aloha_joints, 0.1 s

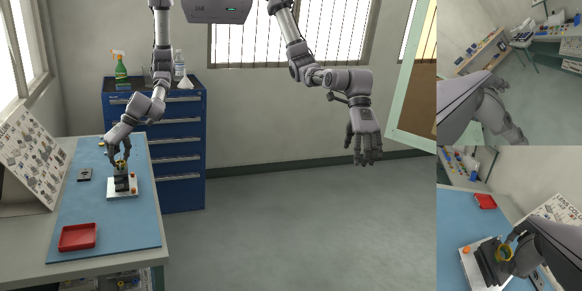R joints -10 0 86 -34 -52 60, 404 -341 127, 2 -2 -100, 71 -70 3, 18, tips 14 23 124, 22 69 126, 5 44 63, -12 42 56, -28 40 51. L joints 21 21 78 22 -63 -5, 592 425 269, 0 0 -100, -100 0 0, 96, tips 15 12 123, 26 -105 124, 5 -106 125, -16 -106 122, -40 -102 103. Torso joints 777. Base. Camera 1528 0 703, -91 2 -41, 0 100 3
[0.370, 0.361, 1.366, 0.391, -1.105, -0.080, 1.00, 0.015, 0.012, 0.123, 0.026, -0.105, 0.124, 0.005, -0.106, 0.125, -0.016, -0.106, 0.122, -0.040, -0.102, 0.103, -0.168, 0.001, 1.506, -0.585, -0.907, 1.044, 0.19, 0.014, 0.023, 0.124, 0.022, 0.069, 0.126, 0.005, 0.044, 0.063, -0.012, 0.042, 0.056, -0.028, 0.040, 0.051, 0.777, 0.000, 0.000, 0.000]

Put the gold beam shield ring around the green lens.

[0.369, 0.361, 1.367, 0.391, -1.105, -0.080, 1.00, 0.015, 0.012, 0.123, 0.026, -0.105, 0.124, 0.005, -0.106, 0.125, -0.016, -0.106, 0.122, -0.040, -0.102, 0.103, -0.174, 0.005, 1.500, -0.588, -0.887, 1.059, 0.04, 0.017, 0.037, 0.121, 0.021, 0.055, 0.122, 0.005, 0.045, 0.063, -0.012, 0.042, 0.056, -0.027, 0.040, 0.051, 0.777, 0.000, 0.000, 0.000]
